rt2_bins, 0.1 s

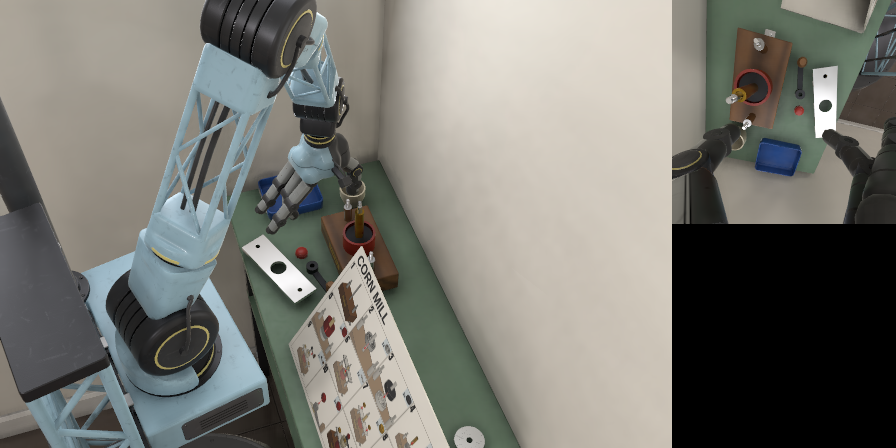R 469 252 181, 0 1 -100, -100 0 0, 112, tips 0 -72 176, 30 125 157, 0 64 178, -30 120 161. Camera -52 -772 1482, 30 56 -77, 88 -48 -1

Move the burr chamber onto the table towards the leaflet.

0 140 119 120 128 127 120 96 128 130 128 128 128 128 128 125 128 128 128 128
